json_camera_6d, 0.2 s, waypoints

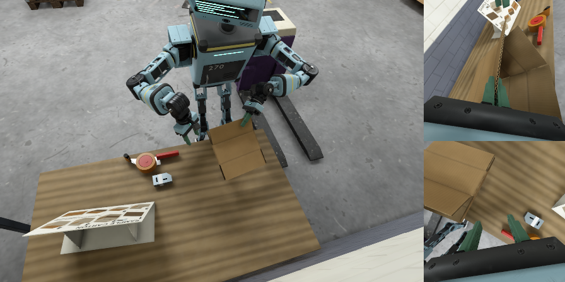R -89 -15 959, 20 61 76, -54 72 -44, 54. L 156 -87 1058, -53 85 4, -35 -27 90, 3. Base. Camera 1115, 5 -53 -84
{"right": {"position": [-0.089, -0.015, 0.959], "rotation": [0.819, 0.324, -0.474, -0.538, 0.721, -0.437], "gripper": 0.054}, "left": {"position": [0.156, -0.087, 1.058], "rotation": [-0.771, -0.460, -0.441, -0.353, -0.268, 0.897], "gripper": 0.003}, "base": [0.000, 0.000, 0.000]}

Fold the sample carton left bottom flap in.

{"right": {"position": [-0.077, -0.021, 0.955], "rotation": [0.814, 0.348, -0.464, -0.553, 0.708, -0.440], "gripper": 0.054}, "left": {"position": [0.163, -0.090, 1.034], "rotation": [-0.725, -0.391, -0.567, -0.428, -0.389, 0.816], "gripper": 0.000}, "base": [0.000, 0.000, 0.000]}
